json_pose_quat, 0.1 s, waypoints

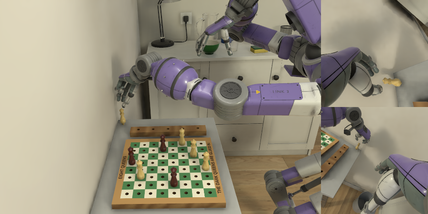R 438 -159 248, 0 0 -100, 100 0 0, 96, tips 15 -12 123, 21 106 124, 4 106 125, -13 107 122. L 780 -14 106, 43 17 -89, -48 88 -7, 31, tips 15 -24 125, 24 -69 125, 6 -70 126, -10 -40 66. Base. Camera 500 913 581, 13 -87 -47, -99 -12 -4
{"right": {"position": [0.438, -0.159, 0.248], "rotation": [0.000, 0.707, 0.707, 0.000], "gripper": 0.096, "thumb": [0.015, -0.012, 0.123], "index": [0.021, 0.106, 0.124], "middle": [0.004, 0.106, 0.125], "ring": [-0.013, 0.107, 0.122]}, "left": {"position": [0.780, -0.014, 0.106], "rotation": [0.237, -0.248, 0.939, 0.026], "gripper": 0.031, "thumb": [0.015, -0.024, 0.125], "index": [0.024, -0.069, 0.125], "middle": [0.006, -0.070, 0.126], "ring": [-0.010, -0.040, 0.066]}, "base": [0.000, 0.000, 0.000]}

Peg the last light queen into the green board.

{"right": {"position": [0.438, -0.159, 0.249]}, "left": {"position": [0.782, -0.013, 0.102], "rotation": [0.244, -0.252, 0.936, 0.025]}, "base": [-0.001, 0.000, 0.000]}
